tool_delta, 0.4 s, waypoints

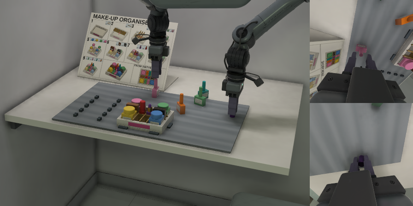R 313 732 1621, 0 100 0, 33 0 94, 19. L 25 658 1802, 0 100 -1, -24 -1 -97, 32. Base. Camera 767, 1 40 92, 100 -3 0

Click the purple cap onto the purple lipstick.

R508496464500500500481 L500500500 B500500500
